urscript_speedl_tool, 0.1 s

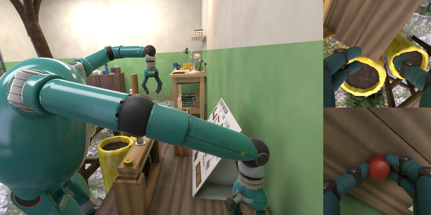R 212 484 416, 0 100 0, -54 0 84, 20, tips 0 -18 144, 12 19 146, -12 19 146. L -68 221 1135, 0 100 -1, -93 0 -37, 45, tips 0 32 145, 12 -31 147, -12 -31 147. Base. Camera 504, -2 28 96, 100 6 0

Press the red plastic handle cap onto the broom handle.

speedl(in_tool([0.002, 0.013, -0.078, 0.00, 0.00, 0.00]), a=5) # right
rq_move(244) # right
set_thumb([0.000, 0.000, 0.000]) # right
set_index([0.000, 0.000, 0.000]) # right
set_middle([0.000, 0.000, 0.000]) # right
speedl(in_tool([0.000, 0.000, 0.000, 0.00, 0.00, 0.00]), a=5) # left
rq_move(163) # left
set_thumb([0.000, 0.000, 0.000]) # left
set_index([0.000, 0.000, 0.000]) # left
set_middle([0.000, 0.000, 0.000]) # left
set_base([0.000, 0.000, 0.00])
